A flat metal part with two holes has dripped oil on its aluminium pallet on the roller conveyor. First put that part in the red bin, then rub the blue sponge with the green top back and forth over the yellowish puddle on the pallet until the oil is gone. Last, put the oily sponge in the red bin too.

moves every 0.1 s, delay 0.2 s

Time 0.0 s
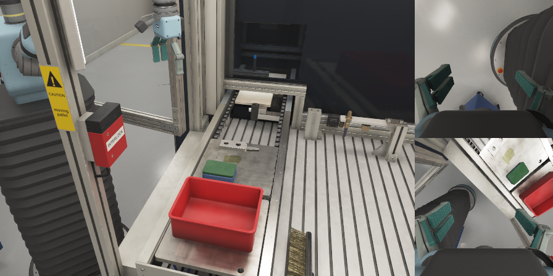C533 R471589479500600500549500413120e416525455 L321756586505599511547508412120e292647562

hold
R500500499
R501501493500499499500
R503503484501499498500
R504506475502498497500
R506510468502497496500
R508516463502496494500
R510522462502495492500
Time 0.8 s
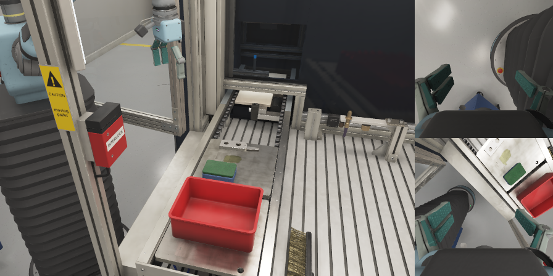C533 R472590473503600502550501414120e415528448 L321756586505599511547508412120e292647562

R512528465502493491500
R515534473502492490500
R519537483502492489500
R523538494502493488500
R526537506502493487500
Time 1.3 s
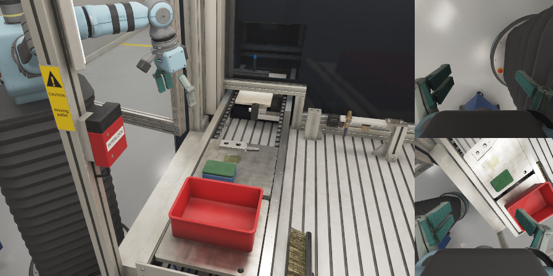C533 R479604454516598512560499420120e414552424 L321756586505599511547508412120e292647562

R527532516502493486500e511566499
R527525524503493486500e514570506
R527518530503494486500
R524513530502496488500
R519507528502497490500
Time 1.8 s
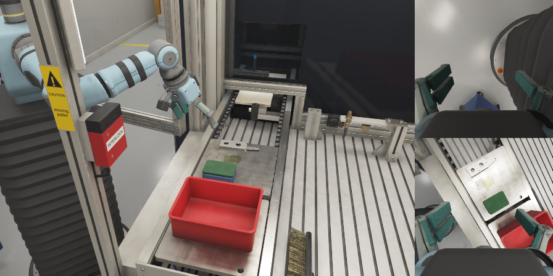C533 R493622459536590523570490429120e420587420 L321756586505599511547508412120e292647562

R514503522502498492500
R508501514501499494500
R504500506
R501499502
hold
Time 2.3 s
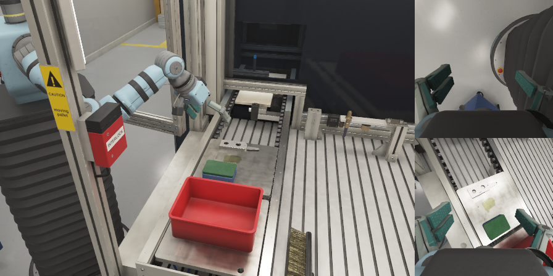C533 R501626471547583529572482433120e425603429 L321756586505599511547508412120e292647562

R500500500
R500500500500500500497
R507502497502506500500
R517505492504514501494
R525509491506522502500
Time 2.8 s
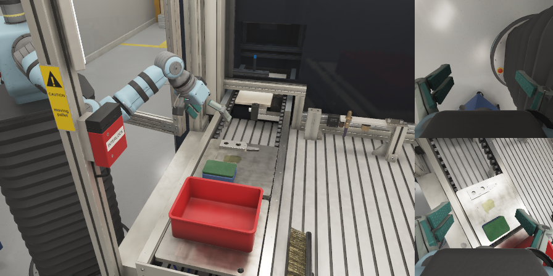C533 R501626472549582529571481433118e425604429 L321756586505599511547508412120e292647562

R528513492507527503495
R527517498507529505500
R524519504506531507492
R519520514505531509500
R515521524504530510485
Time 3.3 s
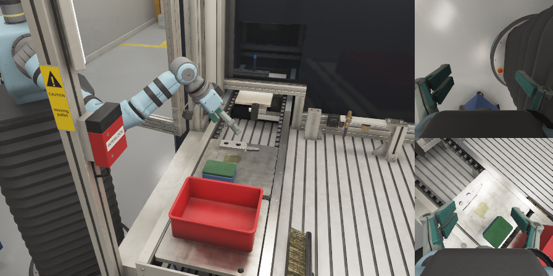C533 R514632469552583518540495408107e433612443 L321756586505599511547508412120e292647562

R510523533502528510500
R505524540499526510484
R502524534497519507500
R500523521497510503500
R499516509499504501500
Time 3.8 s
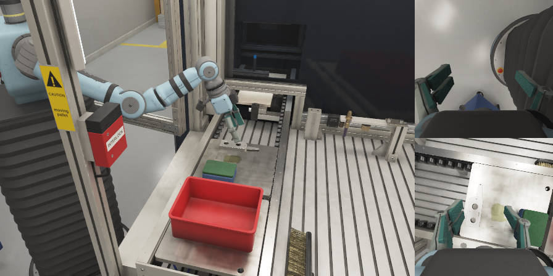C533 R521643480540591500491504400083e443612474 L321756586505599511547508412120e292647562

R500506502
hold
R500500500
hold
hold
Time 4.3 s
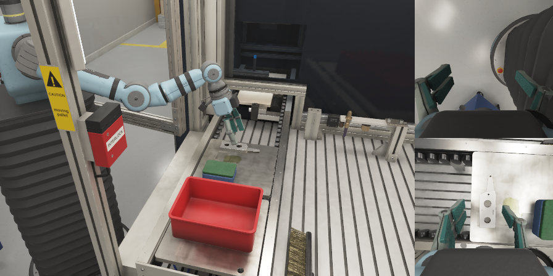C533 R521652488535593492477500403076e444612482 L321756586505599511547508412120e292647562

hold
R499500494500507499500
R499500487500514499500
R498500482501520499500
R498500478501524498500
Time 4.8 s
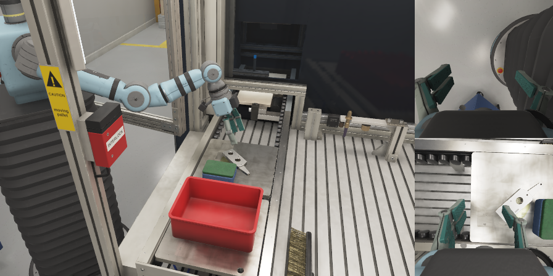C533 R521652488535593492476500403076e443613481 L321756586505599511547508412120e292647562

R498500477500525498500
R498500477500525498500
R497500478501525497500
R497500479501524497500
R498500483500519499500
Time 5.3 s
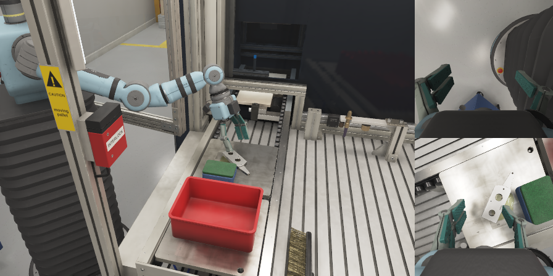C533 R520652476531592478435503424075e444610480 L321756586505599511547508412120e292647562

R499499487500514499500
R499499494500507499500
hold
R500500500499500500500
hold
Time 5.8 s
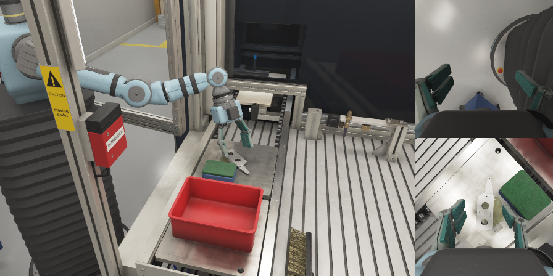C533 R520652467526592470415507448075e446607479 L321756586505599511547508412120e292647562

R500500500500500500500
R500501500500500500491
R499506499502499501500
R499512499503499502492
R500516499502499501500
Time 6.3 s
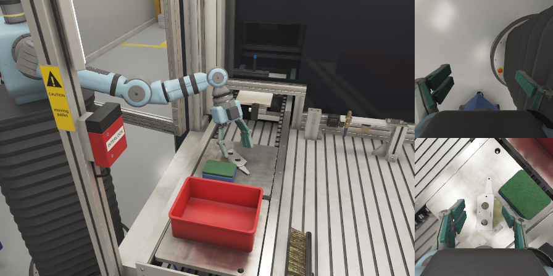C533 R520652467525592470415507448075e446607479 L321756586505599511547508412120e292647562

R500514500501499500500
R500510500
R500506500
hold
hold
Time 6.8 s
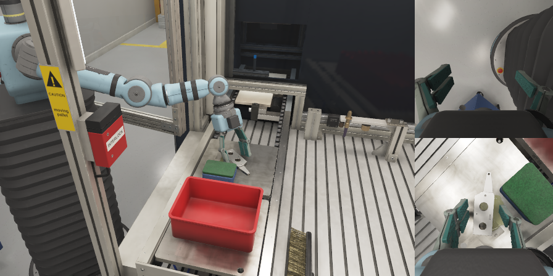C533 R520659467524593473415506447064e446607478 L321756586505599511547508412120e292647562

R500500500500500500464
hold
hold
hold
hold
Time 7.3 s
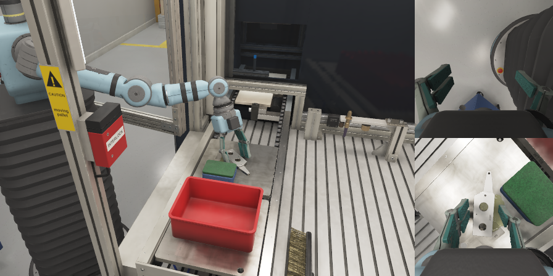C533 R520660467524593473415506447061e446606479 L321756586505599511547508412120e292647562

R499502499
hold
hold
R498488496
R496473492
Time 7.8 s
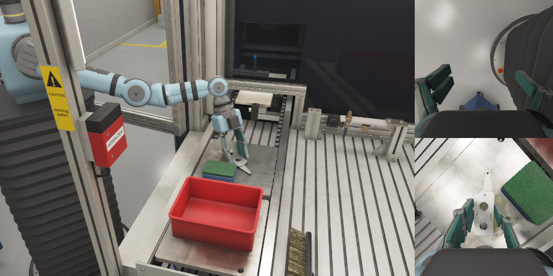C533 R520659467525593473415507447041e446607479 L320756586505599511547508412120e292647562

R494462485500499500500
R491459476500498501500
R487468466500496501500
R484478457500494501500
R483486452500493501500
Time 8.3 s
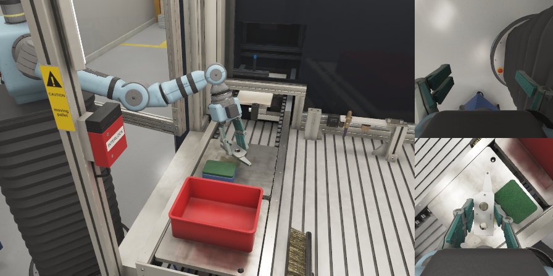C533 R518645461525593473416507446041e445607472 L321756586505599511547508412120e292647562

R482489450500492501500
R482491450499492501500
R482493451499492500500
R481494450500492500500
R481495451500493500500
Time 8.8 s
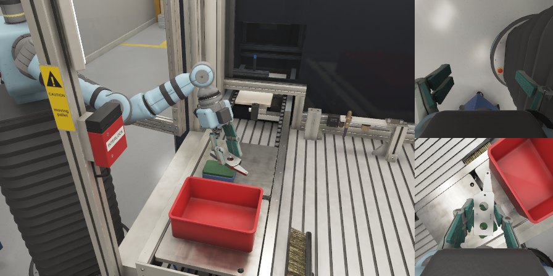C533 R510637435528593477425507434041e438607448 L321756586505599511547508412120e292647562

R481496451500493501500
R482497454500493501500
R486498464499495500500
R490498473499496500500
R495498486
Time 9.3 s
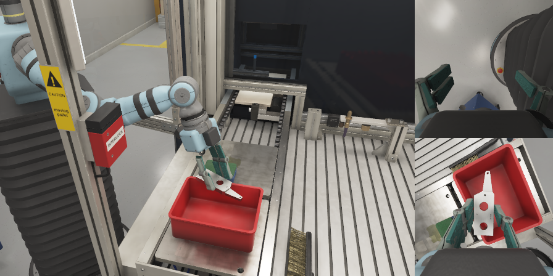C533 R501636408531593482435507424041e426597427 L321756586505599511547508412120e292647562

hold
hold
hold
hold
R499504500500504499500
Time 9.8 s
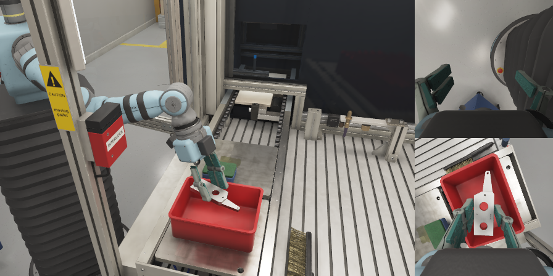C533 R499635401531593483438506422041e424594424 L321756586505599511547508412120e292647562

R499511499500508499500
R499519499500507500500
R500525500500504500500
R500529501500499500500
R500529500500495500500
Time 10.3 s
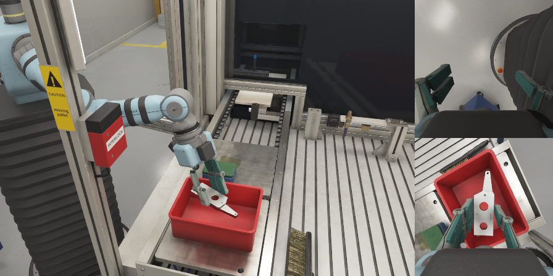C533 R499639400531593480433507426041e423595425 L321756586505599511547508412120e292647562

R499527500500493500500
R499522501500494500500
R500515501
R500509501499499500500
R500504500
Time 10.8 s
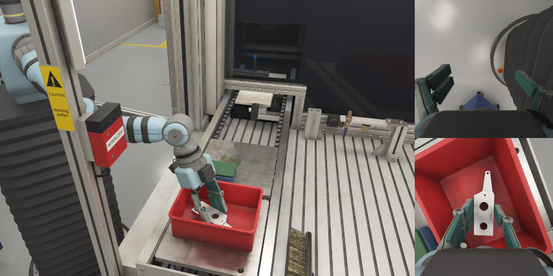C533 R499655400532593483437507422041e422601426 L321756586505599511547508412120e292647562

R499502500500500500515
hold
hold
hold
hold
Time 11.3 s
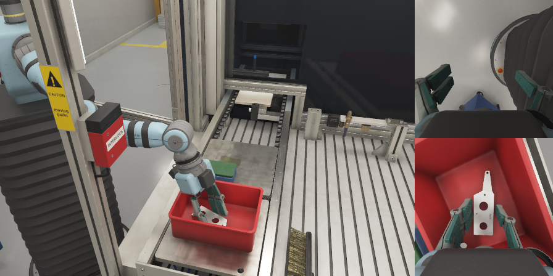C533 R499658400532593482438506422055e422603426 L321756586505599511547508412120e292647562

hold
R500487500500502500500
R500472500500504500500
R500462500500506500500
R500457502500507500505
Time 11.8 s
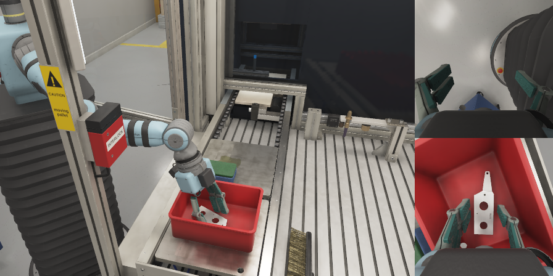C533 R499658400532593482438506422057e422602426 L321756586505599511547508412120e292647562

R502462514500502501500
R504473526499495501512
R506487536499489501500
R507499541499484502508
R508503543499483502500
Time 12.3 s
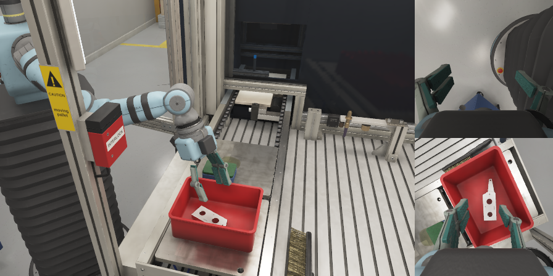C533 R500637406531593480434505425069e424596425 L321756586505599511547508412120e292647562

R508504543500483502508
R508505544500483502500
R509507546500483502504
R508512544500487501500
R507518539500492501500
